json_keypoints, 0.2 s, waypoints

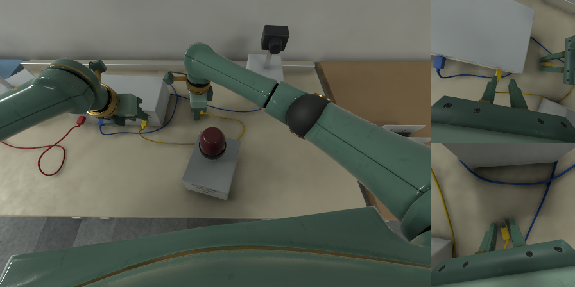R 541 12 15, 0 14 -99, 100 0 0, 27. L 485 176 95, 36 -18 -91, -18 -98 13, 26. Base. Camera 148 -8 511, 47 -6 -88, -12 -99 0
{"right": {"points": [540.4, -5.0, 134.2, 517.3, 12.0, 15.3, 564.3, 11.8, 15.5]}, "left": {"points": [441.5, 198.6, 204.7, 481.0, 154.1, 98.0, 489.2, 198.8, 92.2]}, "base": [0.0, 0.0, 0.000]}

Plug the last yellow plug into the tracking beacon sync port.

{"right": {"points": [540.7, -4.9, 134.6, 531.2, 12.1, 15.7, 551.2, 12.0, 15.8]}, "left": {"points": [441.5, 198.7, 204.6, 481.0, 154.2, 97.9, 489.2, 198.9, 92.1]}}
